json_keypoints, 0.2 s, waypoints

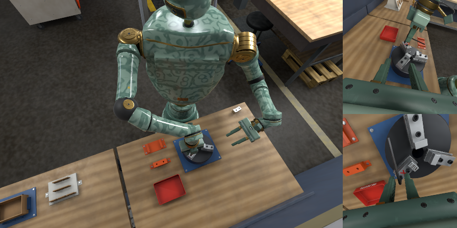R 416 54 133, 12 5 -99, -32 95 1, 22. L 357 251 196, 38 -78 -49, -90 -43 -1, 42. Base. Camera 649 -25 1029, -45 -4 -89, -6 100 -1
{"right": {"points": [401.1, 47.3, 251.7, 422.6, 33.9, 132.6, 409.1, 73.7, 133.1]}, "left": {"points": [311.8, 344.7, 255.7, 329.5, 237.5, 196.2, 385.3, 264.4, 196.5]}, "base": [0.0, 0.0, 0.000]}

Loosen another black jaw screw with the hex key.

{"right": {"points": [401.4, 47.4, 251.3, 419.4, 44.5, 132.3, 413.0, 63.4, 132.5]}, "left": {"points": [311.7, 344.7, 255.7, 329.7, 237.6, 196.2, 384.9, 264.3, 196.6]}, "base": [0.0, 0.1, 0.000]}
